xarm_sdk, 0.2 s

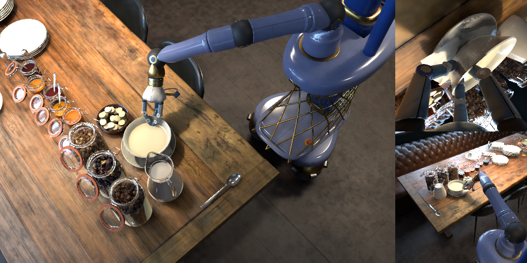R 756 -213 825, 54 42 -73, 57 45 68, 1, tips 0 -17 146, 4 -1 147, -5 -1 146. Camera 1063 543 2139, -27 -40 -87, -77 64 -6
arm.set_servo_cartesian([756.5, -212.6, 825.1, 136.8, 0.2, 128.0])
arm.set_gripper_position(8)
arm.move_thumb(0.0, -16.6, 146.2)
arm.move_index(4.4, -1.3, 147.2)
arm.move_middle(-4.7, -0.8, 146.3)

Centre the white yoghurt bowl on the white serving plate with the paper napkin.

arm.set_servo_cartesian([756.6, -212.6, 823.8, 136.8, 0.2, 128.0])
arm.set_gripper_position(214)
arm.move_thumb(0.0, 9.4, 130.2)
arm.move_index(-28.6, -16.2, 116.2)
arm.move_middle(26.3, -14.8, 117.3)
